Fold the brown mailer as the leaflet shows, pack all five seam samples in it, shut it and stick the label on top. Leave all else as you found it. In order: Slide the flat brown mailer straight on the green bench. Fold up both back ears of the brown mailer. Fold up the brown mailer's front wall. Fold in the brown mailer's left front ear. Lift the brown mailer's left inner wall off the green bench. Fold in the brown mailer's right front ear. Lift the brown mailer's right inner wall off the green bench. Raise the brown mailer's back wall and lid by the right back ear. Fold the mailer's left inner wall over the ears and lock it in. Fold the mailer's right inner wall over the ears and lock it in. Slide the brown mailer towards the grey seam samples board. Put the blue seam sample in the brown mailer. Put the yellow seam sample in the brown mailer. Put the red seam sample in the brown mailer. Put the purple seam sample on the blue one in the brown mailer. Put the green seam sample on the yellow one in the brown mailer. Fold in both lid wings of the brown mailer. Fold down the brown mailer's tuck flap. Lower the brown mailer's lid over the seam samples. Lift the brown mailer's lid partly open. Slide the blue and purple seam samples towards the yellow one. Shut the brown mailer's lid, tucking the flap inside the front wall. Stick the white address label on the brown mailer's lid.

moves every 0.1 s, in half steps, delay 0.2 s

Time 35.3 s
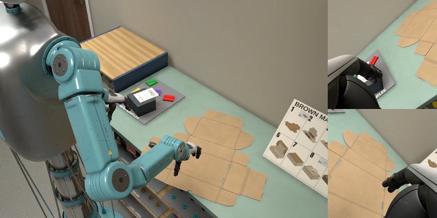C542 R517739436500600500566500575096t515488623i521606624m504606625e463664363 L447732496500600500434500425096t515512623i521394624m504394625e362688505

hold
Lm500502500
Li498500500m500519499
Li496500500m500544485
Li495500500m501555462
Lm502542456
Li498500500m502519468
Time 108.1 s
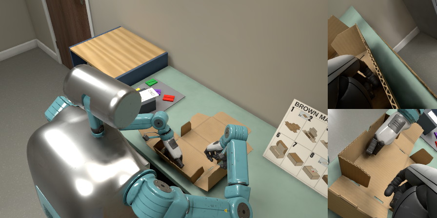C542 R551761451517596478441528576028t516517607i516576607m506544574e552729379 L506787474498600503430496571024t515480606i517425605m506457573e422746497

R542518460524500517500
R550524451527500522500t500501500i500501500
R549532452527500522500t500506499i500497499m500500499
R547544453525500519500t500505499i500498499m500500497
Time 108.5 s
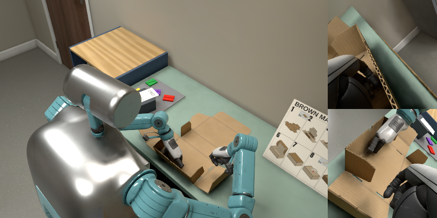C542 R557764444507599492439510578026t516517607i517572607m506544574e552731367 L506787474498600503430496571024t515480606i517426605m506457573e422746497

R544546455521500517500i500497499
R533508464513500510500t501503500i500498500
R520462474i500498500m500500499 L493526501
R500430497497500500500t501504500i501497500m500500499 L493514501
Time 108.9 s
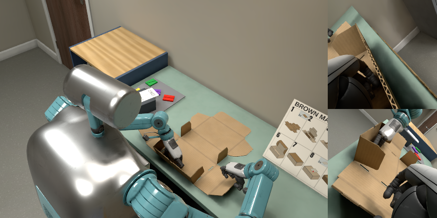C542 R565770435495600508438491578020t516522606i517570606m506544571e549733356 L506787474498600503430496571024t515480606i517425605m506457573e422746497

R484422522496500498500t501500500i500500501m500500503 L498498504
R484444554495498497500t501505499i501495499m500500501 L516492520
R491476576495496497500t500500501i499502501m500500503 L538490539t501502500m500500501
R500500594496494498500 L555492548500498500500
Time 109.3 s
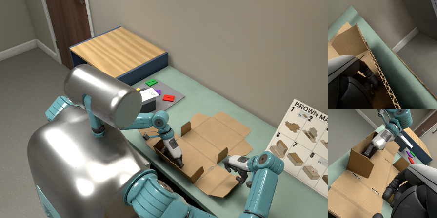C542 R564756439496600506438493578016t517524606i518567607m506544573e553729360 L507786475496600503430495571026t516481606i516424607m506457573e424745498

R505512603496494498500 L561496552t500501500
R504516606496494495500t500499500 L554502546
R504516606496494495500 L541506536
R505516603498496497500 L523514520
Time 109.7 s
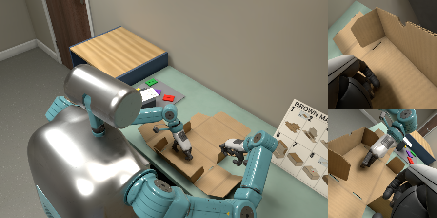C542 R564757461498600502434497575017t517525607i517569608m506544574e553725383 L519786486496600503430495571027t516483606i516424607m506457574e436740498

R505516598499496496500 L508520507
R502512564499496496500 L500526503
R501506527 L497534502
L497536502i499498503
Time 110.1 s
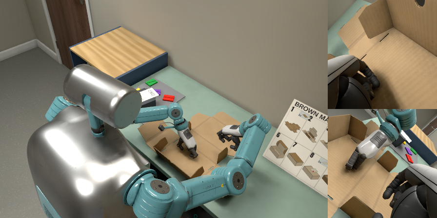C542 R565760479499600500431500573017t517525606i517569608m506544574e548715405 L522787488497600503430496571027t516482606i517425605m506457574e439738497

hold
Li499497504
hold
Li499496504
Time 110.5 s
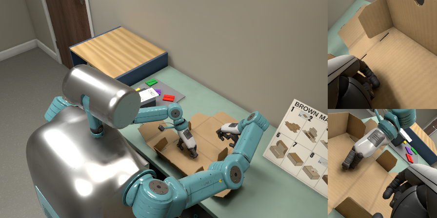C542 R565760480500600500432500573017t517525606i517569608m506544574e547715405 L522787488497600503430496571027t517483606i517425605m506457574e439738497

Li499496505
Li498495505
R505504503
L494538502t498500500i497494505
R505502503 Li497493506
hold
L495538504
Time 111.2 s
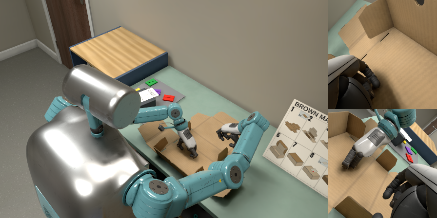C542 R565760480500600500432500573017t517525606i517569608m506544574e547714405 L522787488498600503430496571027t516483606i517426606m506457574e439739497

R505512503t500504500i500496500 Li497492506
R502528503t501505500i501495500 Li497491506
R502544503i501495500 Li497490506
R502550503t500503500i500495500
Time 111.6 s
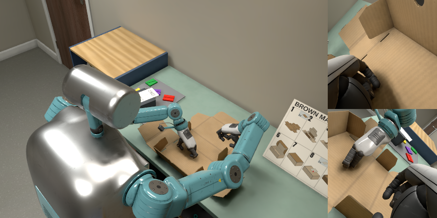C542 R565762480500600500432500573013t517527607i517567608m506544574e547715406 L522787488498600502430497571027t516483606i517426606m506457574e439739497

R502548503i500495500 Li497489506
R502548503t500501500i501495500 Li497489507
R502542503t500502500i501495500 Li497488507
R502526503t500503500i500495500 Lt498500501
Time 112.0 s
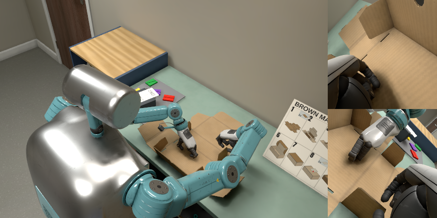C542 R565772480500600500432500573007t517530607i518561608m506544574e544717408 L522787488498600502430497571027t516483606i517426606m506457574e439739497

Rt500504500i500495500 Li497487507
Rt500504500i500495500
Rt500504500i501495500
Rt500500499i500499499
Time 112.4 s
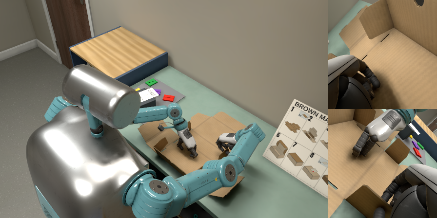C542 R564775480500600500432500573001t518534607i519555608m506543574e544717409 L522787488499600502430498571027t516483607i516425606m506457574e439739497

Rt501505496i501495496m500500498 Lt497500500i497486506
Rt501512492i502490492m500500497
Rt502518489i503485489m500500497
Ri503488492m500500497 Li497485506
